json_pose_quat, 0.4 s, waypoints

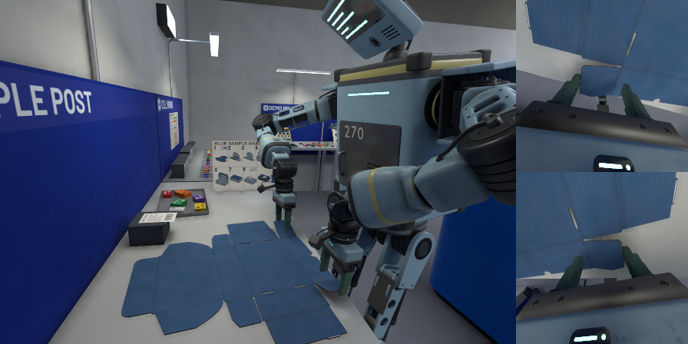R 283 -141 44, 1 8 -100, -2 -100 -8, 71. L 287 182 43, 1 -8 -100, -2 -100 8, 74. Base. Camera 658 644 460, -31 -92 -25, -95 32 3
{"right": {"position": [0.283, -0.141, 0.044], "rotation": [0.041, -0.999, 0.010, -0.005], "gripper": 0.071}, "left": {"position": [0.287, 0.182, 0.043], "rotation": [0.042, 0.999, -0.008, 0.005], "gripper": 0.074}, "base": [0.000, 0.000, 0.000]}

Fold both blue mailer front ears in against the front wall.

{"right": {"position": [0.282, -0.107, 0.073], "rotation": [0.080, -0.997, 0.007, -0.007], "gripper": 0.030}, "left": {"position": [0.285, 0.149, 0.072], "rotation": [0.079, 0.997, -0.011, 0.002], "gripper": 0.030}}
